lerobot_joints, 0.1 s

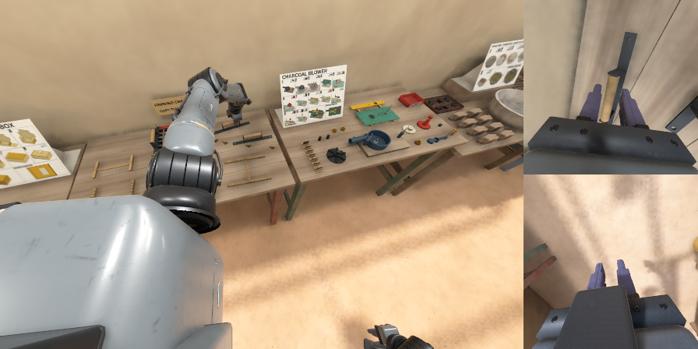R joints 58 10 -79 42 -68 -24 114, 554 -130 780, 0 -1 -100, 0 -100 1, 24. L joints -22 88 -42 44 -31 14 -94, 76 933 889, -14 40 -91, 30 -85 -42, 33. Torso joints 499. Base. Head 85 58. Camera 166 69 1617, 5 53 -85, 100 -9 0
{"right_j1.pos": 58.3, "right_j2.pos": 10.2, "right_j3.pos": -78.9, "right_j4.pos": 41.9, "right_j5.pos": -68.4, "right_j6.pos": -23.8, "right_j7.pos": 114.0, "right_grip.pos": 25, "left_j1.pos": -22.4, "left_j2.pos": 88.3, "left_j3.pos": -42.1, "left_j4.pos": 44.5, "left_j5.pos": -31.5, "left_j6.pos": 13.6, "left_j7.pos": -93.6, "left_grip.pos": 35, "t1.pos": 498.5, "forward.pos": 0.0, "left.pos": 0.0, "turn_left.pos": 0.0, "pan.pos": 84.9, "tilt.pos": 57.9}

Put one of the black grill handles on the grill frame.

{"right_j1.pos": 58.3, "right_j2.pos": 10.2, "right_j3.pos": -78.9, "right_j4.pos": 41.8, "right_j5.pos": -68.4, "right_j6.pos": -23.8, "right_j7.pos": 113.9, "right_grip.pos": 25, "left_j1.pos": -16.3, "left_j2.pos": 83.9, "left_j3.pos": -40.9, "left_j4.pos": 38.3, "left_j5.pos": -35.8, "left_j6.pos": 11.8, "left_j7.pos": -101.7, "left_grip.pos": 35, "t1.pos": 498.6, "forward.pos": 0.0, "left.pos": 0.0, "turn_left.pos": 0.0, "pan.pos": 84.9, "tilt.pos": 58.0}
